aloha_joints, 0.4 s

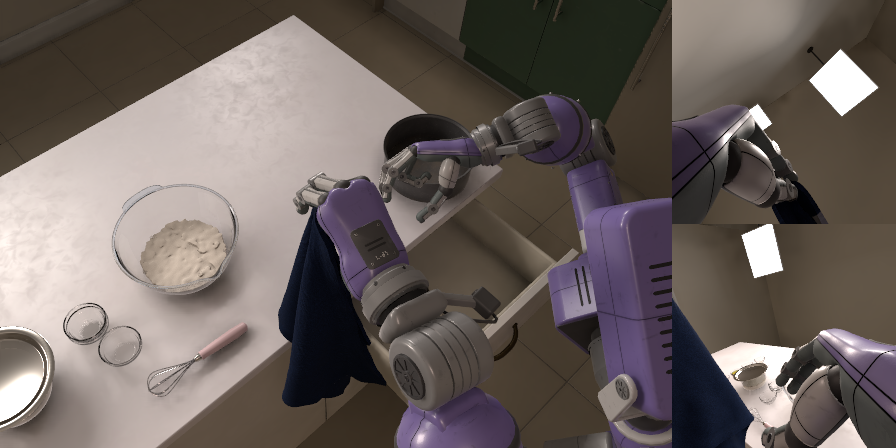R joints -11 87 92 126 -86 65 -105, 431 -277 1261, 46 64 -62, 89 -38 27, 45, tips 15 17 124, 24 77 125, 6 77 125, -10 40 66. L joints 150 15 -55 66 -89 48 -172, 541 -101 1499, 48 -66 -57, -28 50 -82, 0, tips 14 -38 125, 20 -50 125, 3 -49 126, -12 -47 122. Torso joints 375. Camera 510 310 2047, 3 -57 -82, -100 -5 0
[2.624, 0.258, -0.957, 1.144, -1.562, 0.831, -3.011, 0.00, 0.014, -0.038, 0.125, 0.020, -0.050, 0.125, 0.003, -0.049, 0.126, -0.012, -0.047, 0.122, -0.194, 1.519, 1.597, 2.208, -1.508, 1.134, -1.826, 0.47, 0.015, 0.017, 0.124, 0.024, 0.077, 0.125, 0.006, 0.077, 0.125, -0.010, 0.040, 0.066, 0.375]

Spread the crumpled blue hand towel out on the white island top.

[2.625, 0.258, -0.957, 1.145, -1.563, 0.831, -3.010, 0.00, 0.018, -0.068, 0.112, 0.019, -0.033, 0.118, 0.005, -0.041, 0.121, -0.012, -0.048, 0.122, -0.193, 1.518, 1.596, 2.206, -1.503, 1.137, -1.822, 0.47, 0.015, 0.016, 0.124, 0.024, 0.078, 0.125, 0.006, 0.077, 0.125, -0.010, 0.040, 0.066, 0.375]
